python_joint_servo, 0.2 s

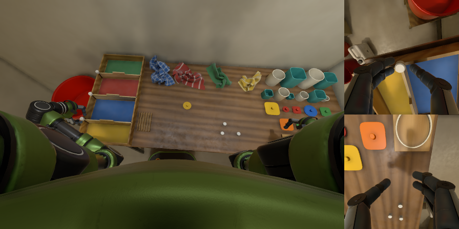R joints 75 7 110 40 -102 118, 259 -610 127, 0 0 -100, -100 -2 0, 45, tips 0 -32 146, 12 30 147, -12 30 147. L joints 56 3 106 37 -98 109, 361 529 78, -3 4 -100, 91 -41 -5, 30, tips 0 25 146, 12 -22 147, -12 -22 147. Torso joints 657. Base. Head 0 69. Camera 88 -1 836, 36 0 -93, 0 -100 0
right.servo_j([1.304, 0.118, 1.917, 0.692, -1.773, 2.058])
right.gripper.move(0.045)
right.move_thumb(0.000, -0.032, 0.146)
right.move_index(0.012, 0.030, 0.147)
right.move_middle(-0.012, 0.030, 0.147)
left.servo_j([0.974, 0.061, 1.848, 0.643, -1.716, 1.896])
left.gripper.move(0.030)
left.move_thumb(0.000, 0.025, 0.146)
left.move_index(0.012, -0.022, 0.147)
left.move_middle(-0.012, -0.022, 0.147)
torso.move(0.657)
base.move(0.000, 0.000, 0.000)
head.move(0.000, 1.200)

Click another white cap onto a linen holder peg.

left.servo_j([0.973, 0.067, 1.871, 0.644, -1.738, 1.914])
left.gripper.move(0.029)
left.move_thumb(0.000, 0.024, 0.146)
head.move(0.000, 1.199)
